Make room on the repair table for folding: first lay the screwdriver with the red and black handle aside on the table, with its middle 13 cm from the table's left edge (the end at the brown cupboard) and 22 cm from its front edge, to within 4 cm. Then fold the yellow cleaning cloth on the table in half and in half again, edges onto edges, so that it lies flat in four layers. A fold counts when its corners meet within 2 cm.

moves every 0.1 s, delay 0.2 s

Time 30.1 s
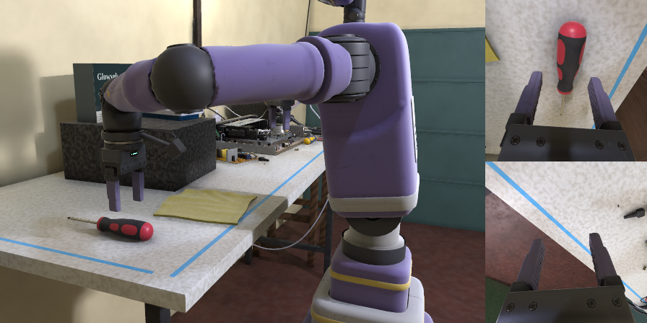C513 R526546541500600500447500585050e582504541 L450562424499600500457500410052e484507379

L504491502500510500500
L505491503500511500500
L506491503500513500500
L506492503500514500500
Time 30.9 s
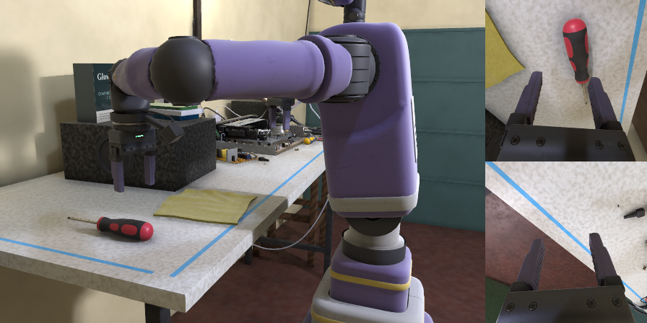C513 R526546541500600500447500585050e582504541 L454555427499600500428499430052e484505379

L505494502500515499500e498495504
L504495502500514499500
L504495503500514500500
L505495502500513500500
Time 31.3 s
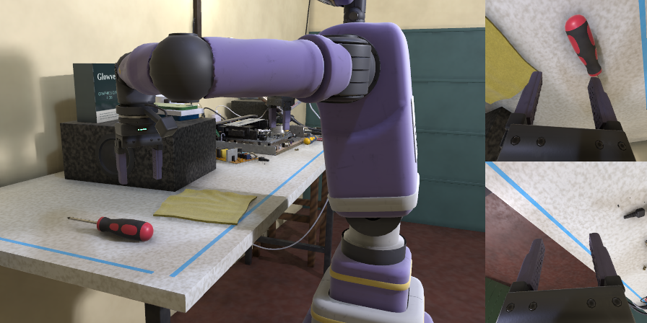C513 R526546541500600500447500585050e582504541 L456553429500600500413500450052e483503380

L505495502500512500500
L504496502500512500500
L503496502500512500500
L503496502501512500500
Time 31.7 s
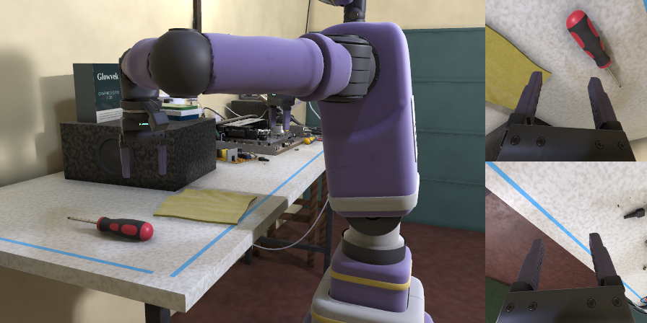C513 R526546541500600500447500585050e582504541 L457551430500600500405500468052e483503380

L504496502501511500500
L504496502500511500500
L503496502500510500500
L503496501500510500500
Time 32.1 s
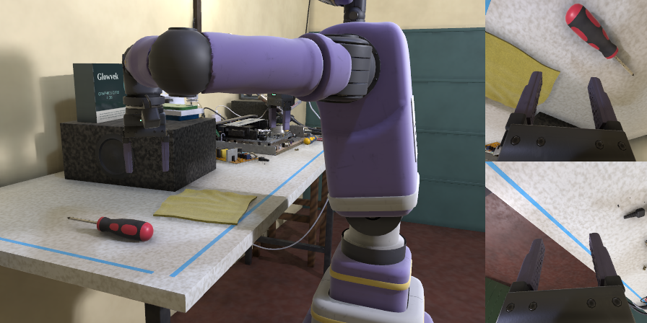C513 R526546541500600500447500585050e582504541 L458549431500600500401500486052e483502381

L503497501500509500500
L502498501500508500500
L502498501500508500500
L502498501500508500500
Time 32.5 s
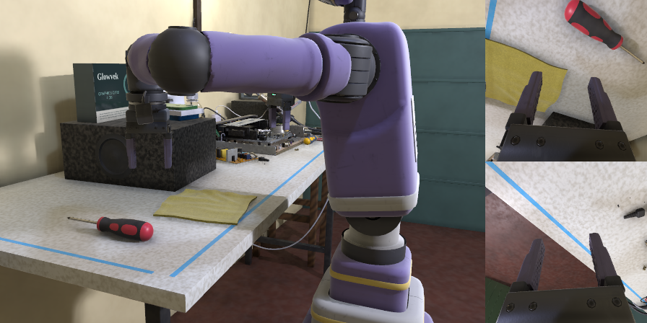C513 R526546541500600500447500585050e582504541 L459548432500600500400500500052e483502381

L502499500500507500500
L502499500500506500500
L502499500500505500500
L502499500501505500500
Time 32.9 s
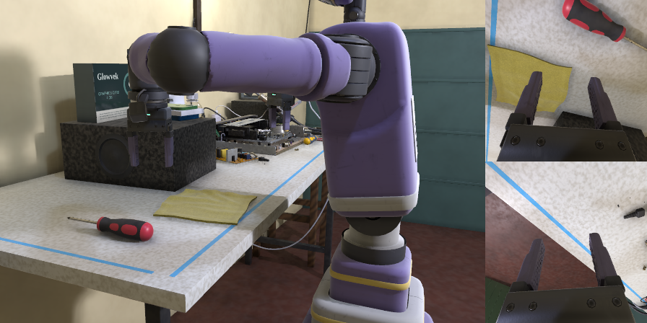C513 R526546541500600500447500585050e582504541 L460548433500600500401500512052e482502382

L502499500501504500500
L502499500500504500500
L502499500500504500500
L502499499500504501500
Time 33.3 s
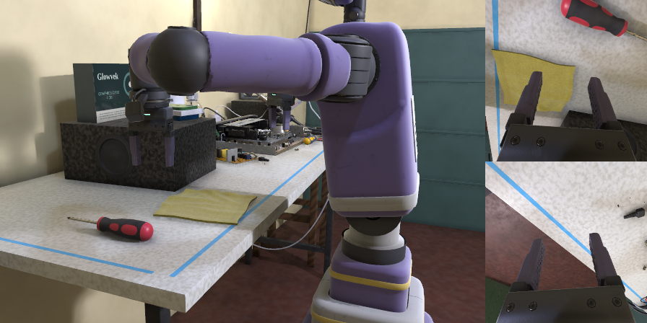C513 R526546541500600500447500585050e582504541 L460547433500600501402500519052e482502382

L501499499500503501500
L501499500500503500500
hold
hold
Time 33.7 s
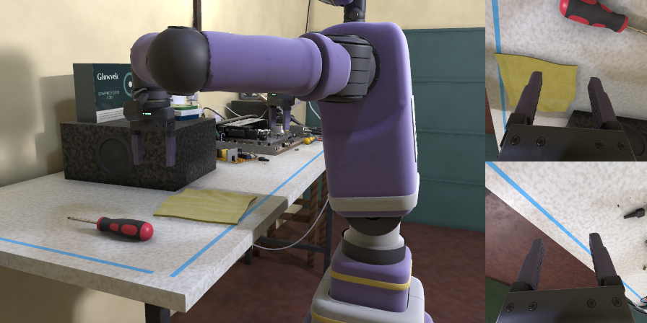C513 R526546541500600500447500585050e582504541 L460547434500600500403500524052e482502382

hold
R498499495500498500500 L503501500
R495499491500497500500 L504501502
R493499489500496500500 L505501503
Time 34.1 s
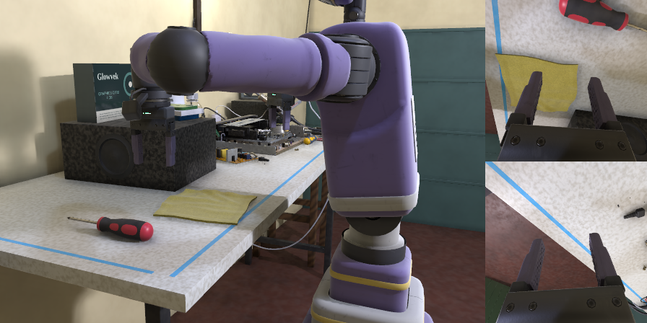C513 R526546540500600500446500584050e582504541 L461547434500600500403500525052e482502382

R491500487500495500500 L507502503500500500504
R490500484500494500500 L508503504e498498504
R489501482500494500504 L508503506
R487502479500493501500 L509503507
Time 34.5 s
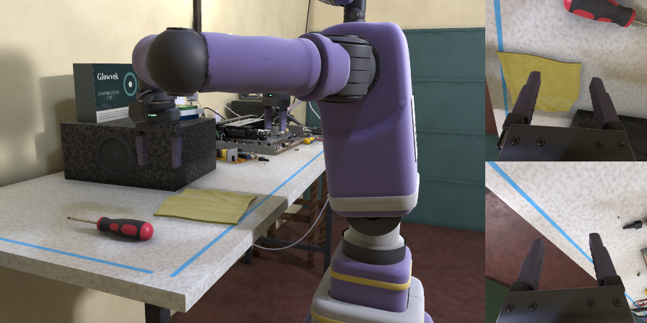C513 R522547535500600500440500580050e577504542 L463549436500600500403500525056e482502383

R485502476500491501500 L510505507
R483503473500490500500 L511507507
R481505470500489500500 L511508507501500500503
R480507468499488500500 L511508508
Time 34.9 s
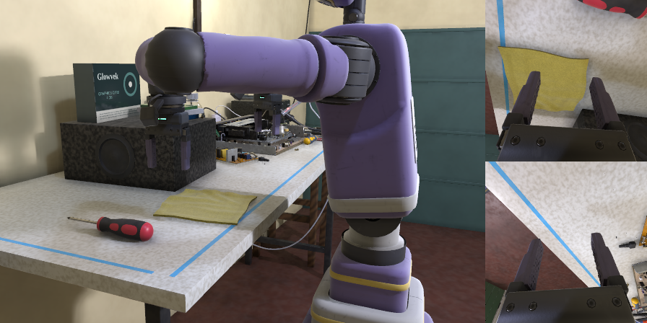C513 R515548525500600500430500572054e567505543 L467551440500600500403500525056e481502385

R479508467499488500500e463501495 L512509508
R478509466500488501500 L512510507500501500496
R477509465500487501500 L511511506500501500497
R477510465499487500500 L510512506
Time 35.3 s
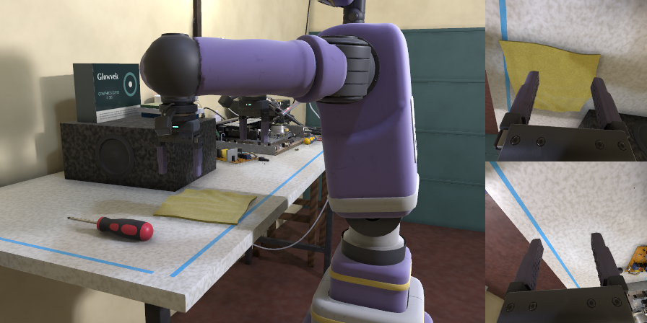C513 R505552511500600500418500558054e552506541 L472555443499600500403499525059e480504388

R477511466499486500504 L509512506
R479512467500486501500 L508511505
R481514469500487501500 L508511504
R484513473500489501500 L507510503
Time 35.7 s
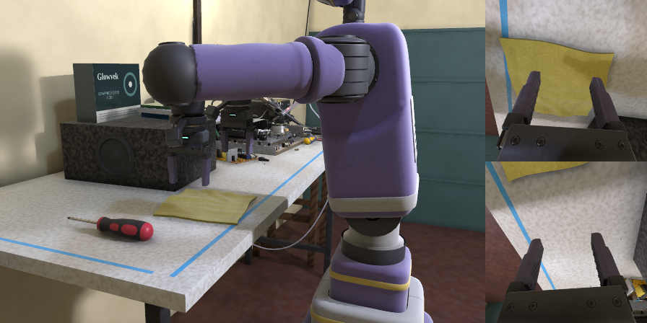C513 R495557496501600500408501540058e536509534 L475561446500600500403499526056e479507390

R487512478500492501500 L506509503
R490511483499494501500 L505508503
R492511486499496501500 L503508503
R495511489500498501503 L503507502
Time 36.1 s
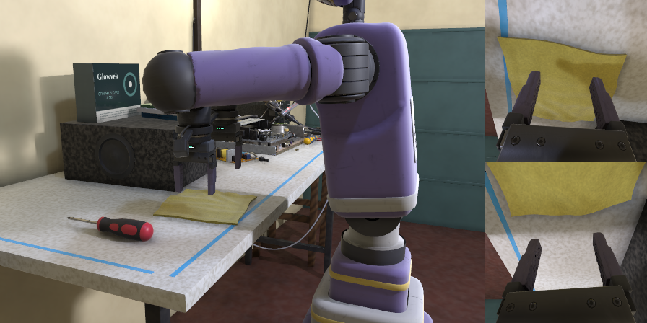C513 R489563486500600500404500527058e527512526 L478565448500600501403499526056e478509392

R497510491 L503506501
R498509494 L503505501
R500509495500500500495 L502504501
R501506497 L502502500
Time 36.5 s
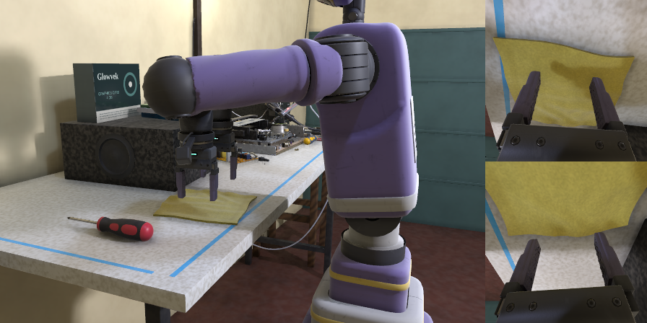C513 R486567481500600500403500525061e524515523 L478568448500600501403499526056e478511393

hold
hold
hold
hold
hold
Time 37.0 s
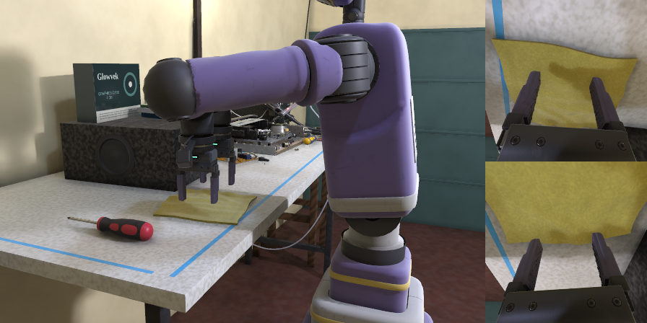C513 R486569481500600500403500525056e524516522 L478569448500600501403499526056e478511393

hold
R501499501
R501499502
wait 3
R501502500 L501501501
R501504499e498499498 L501504501
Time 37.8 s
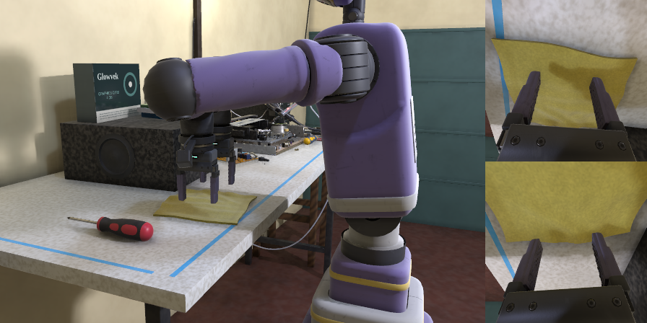C513 R486569481500600500403500525056e524516522 L478569448500600501403499526056e478511393

R502507499 L501507501500499500500
R502508499 L501509501
R502509500 L501510501
R502510500 L501509501
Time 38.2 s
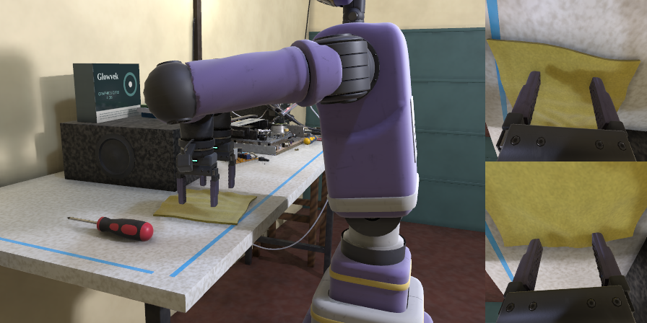C513 R486572481500600500403500525056e523517522 L478572449500600501403500525056e478513394

R501509500 L501506501
R501506500 L501504500
L501502500
hold
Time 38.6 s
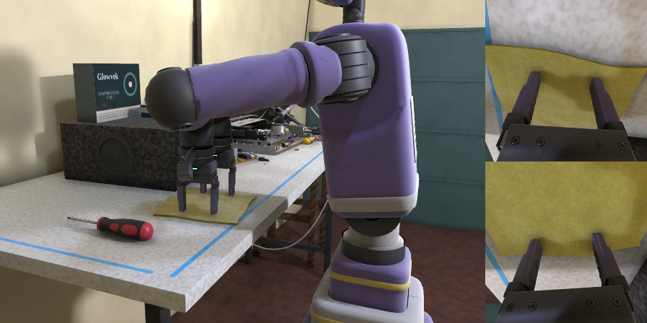C513 R486576481500600500403500525056e524519521 L478576449500600501403500525056e479515395

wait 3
R501500500 L501500500
R501501500 L501501500
R501502500 L502502500
R501502500
